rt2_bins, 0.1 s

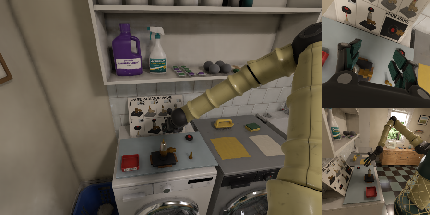R 723 -481 212, 62 -23 -75, -34 -94 0, 78. Camera 128 -48 760, 75 -46 -49, -52 -85 0

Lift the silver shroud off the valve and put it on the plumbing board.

0 125 142 131 128 128 131 70
